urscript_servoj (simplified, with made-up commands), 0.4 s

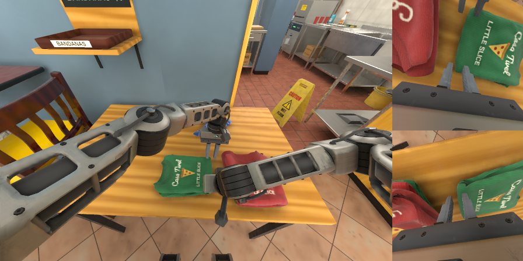R joints 67 33 -106 130 -144 80 104, 316 -66 49, 34 11 -94, -3 99 10, 21. L joints 77 -20 -112 26 -69 90 -134, 443 -65 50, -35 10 -93, 1 99 10, 22. Torso joints 450. Base. Head 0 45. Camera 121 0 525, 71 0 -71, 0 -100 0
right: servoj([1.1692, 0.5804, -1.8504, 2.2630, -2.5209, 1.3994, 1.8211])
right: rq_move(205)
left: servoj([1.3400, -0.3557, -1.9541, 0.4489, -1.2047, 1.5652, -2.3467])
left: rq_move(203)
set_torso([0.450])
set_base([0.000, 0.000, 0.0000])
set_head([-0.0009, 0.7860])

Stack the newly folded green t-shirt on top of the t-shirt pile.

right: servoj([1.2487, 0.5932, -1.8115, 2.3302, -2.4167, 1.4488, 1.8014])
left: servoj([1.4346, -0.2582, -1.9107, 0.6483, -1.1710, 1.5618, -2.2313])
left: rq_move(204)
set_torso([0.451])
set_base([0.000, 0.000, 0.0003])
